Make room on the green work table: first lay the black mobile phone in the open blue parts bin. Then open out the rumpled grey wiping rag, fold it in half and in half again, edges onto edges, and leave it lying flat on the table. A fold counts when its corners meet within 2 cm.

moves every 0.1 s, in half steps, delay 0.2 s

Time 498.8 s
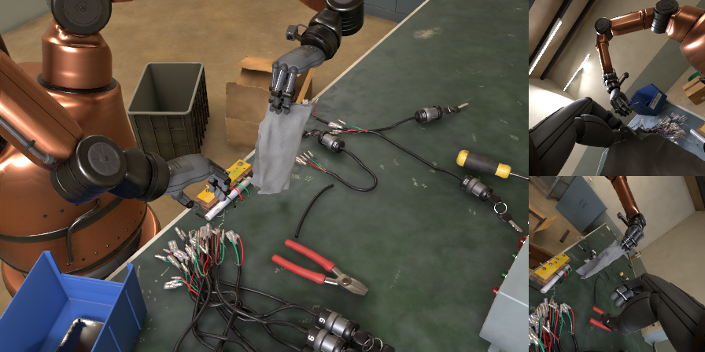C544 R470645395521597516577474559024t513521604i518558606m503558605r490558602e392554387 L499635436466582455550557565000t511468605i515456606m504458606r490462602e479599526

hold
hold
hold
hold
hold
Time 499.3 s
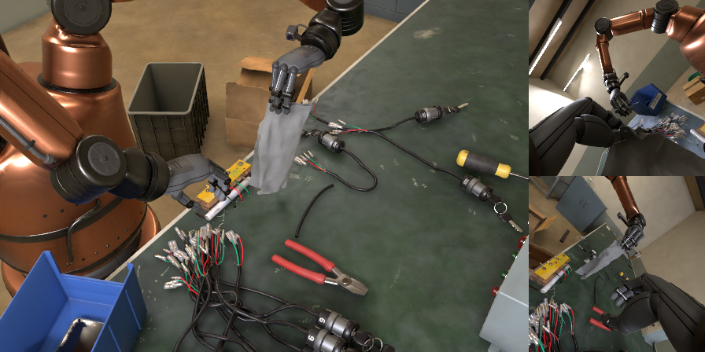C544 R470645395521597516577474559024t513521604i518558606m503558605r490558602e392554387 L499635436466582455550557565000t511468605i515456606m504458606r490462602e479599526

L494500482495500505500
L486500462488498509500
L480502446485498513500
L477502441483498512500
L477502439483496512500
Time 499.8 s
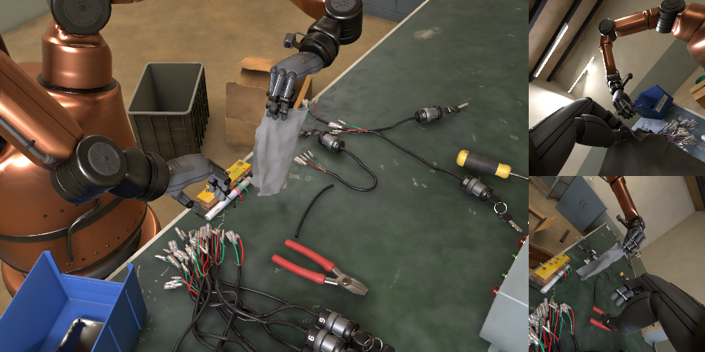C544 R470645395521597516577474559024t513521604i518558606m503558605r490558602e392554387 L496635429461577449546564561000t511468605i515456606m504458606r490462602e480603524

L478502444483496512500
L482502453485498511500
L488502464490498508500
L492500482
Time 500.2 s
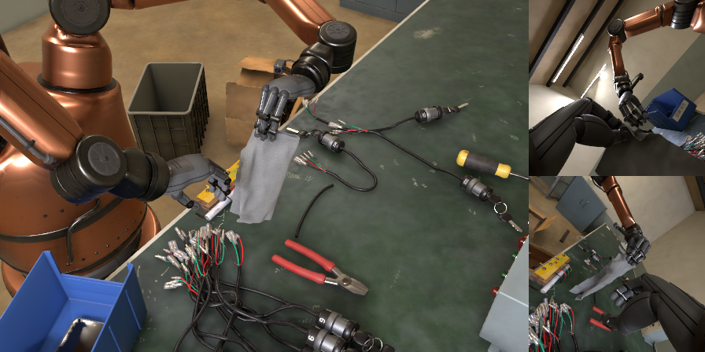C544 R470645395521597516577474559024t513521604i518558606m503558605r490558602e392554387 L491635417456566439539575554000t511468605i515456606m504458606r490462602e483612519

L497498495498500501500
hold
L500500500
hold
